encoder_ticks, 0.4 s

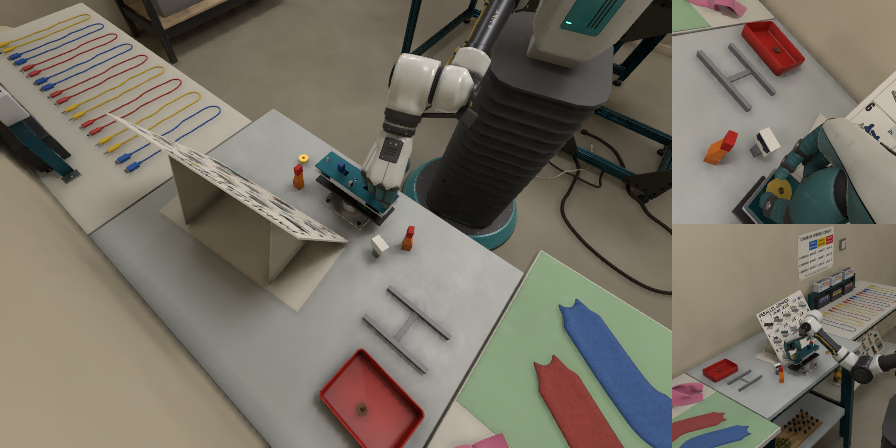R joints 56 5 81 8 -95 0, 665 -255 111, -3 5 -100, 100 2 -3, 7, tips 21 31 124, 17 61 126, 6 44 66, -10 41 58, -21 40 53. Torso joints 249. Base. Camera 1043 -206 630, -46 -20 -87, -43 90 2
2687,2108,2964,2141,971,2051,7,21,31,124,17,61,126,6,44,66,-10,41,58,-21,40,53,249,0,0,2048

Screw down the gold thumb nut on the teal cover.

2686,2116,2969,2167,971,2030,0,17,46,119,19,41,117,6,45,63,-10,41,57,-21,41,51,249,0,0,2049
